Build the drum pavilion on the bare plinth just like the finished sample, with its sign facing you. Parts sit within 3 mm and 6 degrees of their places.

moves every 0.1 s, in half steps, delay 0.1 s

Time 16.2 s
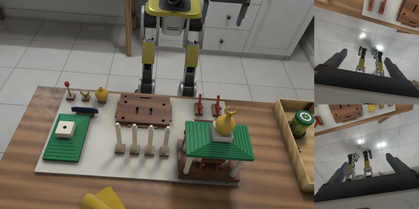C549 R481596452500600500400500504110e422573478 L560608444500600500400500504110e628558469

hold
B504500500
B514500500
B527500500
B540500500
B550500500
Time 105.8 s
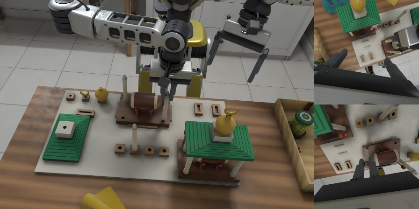C549 R515636380499600500400499504015e447584403 L556609383481594471415500553110e635567418

R498506499
hold
hold
hold
R500502500
hold
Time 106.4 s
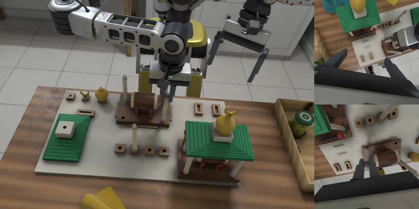C549 R515637380500600500400500504015e447584404 L556609383481594471415500553110e635567418

R500506500
R500508500
R500508500
R500506500
R500506500
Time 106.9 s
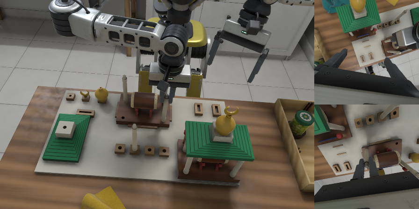C549 R515638380500600500400500504015e447585404 L556609383481594471415500553110e635567418

hold
R500502500
hold
hold
R500502500500500500514
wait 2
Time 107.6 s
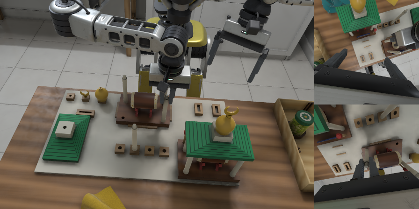C549 R515639380499600500400500504029e447586404 L556609383481594471415500553110e635567418

hold
hold
hold
R500494500
R500488500
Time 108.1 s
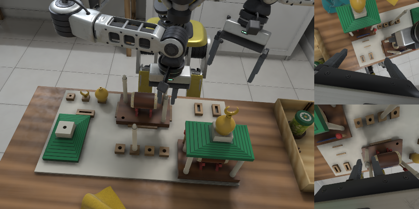C549 R515639380500600500400500504029e447585404 L556609383481594471415500553110e635567418

R500478500
R500470500
R497464497
R494462492
R483464480
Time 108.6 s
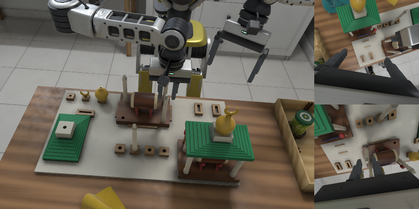C549 R515632380499600500400500504029e447581404 L556609383481594471415500553110e635567418

R475468468
R461478453
R453486441
R447496433
R445504432
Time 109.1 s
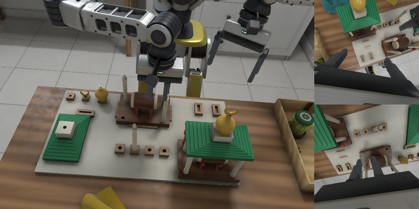C549 R505625368500600500400500504029e444579405 L556609383481594471415500553110e635567418

R448510437
R456512447
R467520461
R478528476
R489534488
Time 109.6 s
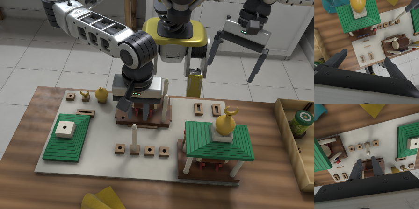C549 R493629354500600500400500504029e443581405 L556609383481594471415500553110e635567418

R497536497
R502534501
R502530501
R502524501
R502520501
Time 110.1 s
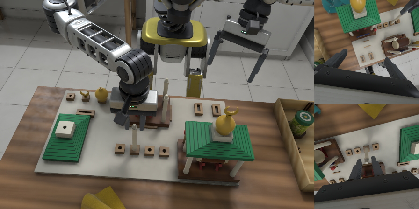C549 R493638353499600500400499504029e443585405 L556609383481594471415500553110e635567418

R499514502
R499508502
hold
hold
hold
